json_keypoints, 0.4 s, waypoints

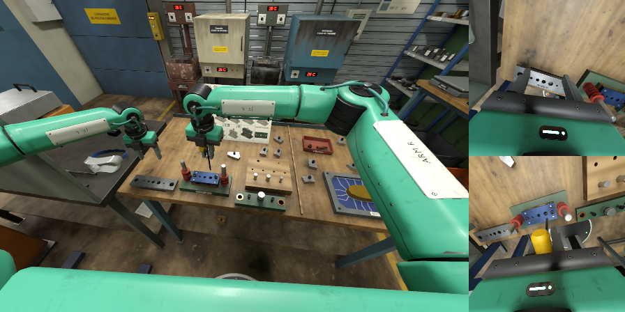R 533 123 201, 0 1 -100, -19 -98 -1, 19. L 592 398 115, -1 0 -100, 8 -100 0, 68. Base. Head 3 46. Camera 137 7 610, 69 3 -72, 5 -100 0
{"right": {"points": [533.7, 122.0, 321.2, 537.1, 142.1, 201.4, 529.8, 104.2, 201.1]}, "left": {"points": [593.2, 398.3, 234.5, 595.9, 354.3, 114.6, 589.0, 441.7, 114.4]}, "base": [0.0, 0.0, 0.000], "head": [0.051, 0.798]}

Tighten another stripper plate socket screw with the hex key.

{"right": {"points": [532.3, 106.1, 307.9, 524.3, 120.6, 188.1, 539.8, 93.4, 187.8]}, "left": {"points": [593.1, 398.3, 234.5, 595.8, 354.3, 114.6, 588.8, 441.7, 114.4]}, "head": [0.053, 0.798]}
